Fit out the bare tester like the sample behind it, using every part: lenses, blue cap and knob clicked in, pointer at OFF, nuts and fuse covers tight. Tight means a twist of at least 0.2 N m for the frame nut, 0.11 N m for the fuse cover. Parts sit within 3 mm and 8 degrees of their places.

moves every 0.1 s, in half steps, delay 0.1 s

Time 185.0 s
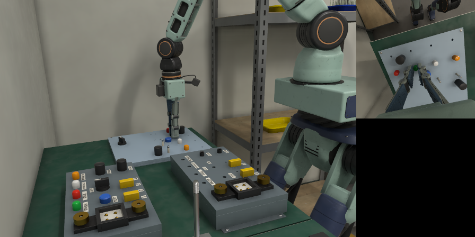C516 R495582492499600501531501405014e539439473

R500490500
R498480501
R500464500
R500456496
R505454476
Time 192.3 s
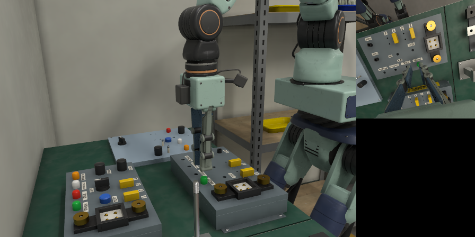C516 R512566399499600501531501405024e565434429

R480486590
R477492598
R477496602
R478496601
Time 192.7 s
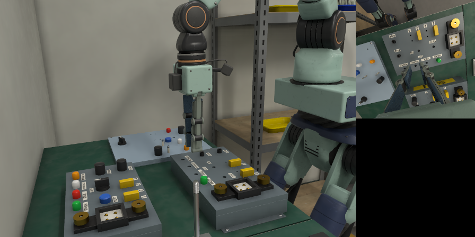C516 R508564419499600500531500405028e565429438

R477496604
R475496605
R475500605
R475504605
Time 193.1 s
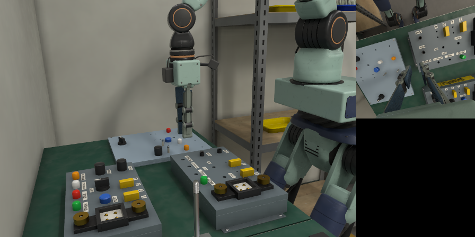C516 R504563439500600500531500405028e561427448

R475504605
R477506604
R478510601
R479512603
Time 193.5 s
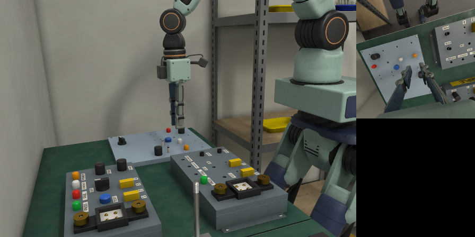C516 R498564465500600500531500405028e556428458

R477512604
R478514606
R478516601
R481524596e464526540
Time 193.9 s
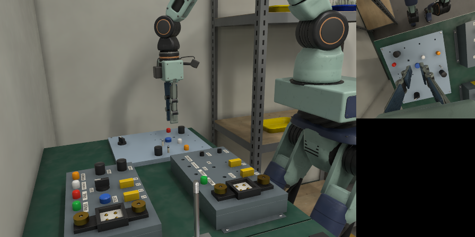C516 R494567488500600500531500405028e549431468

R481532587e463530537
R485538569
R490540549
R495536524
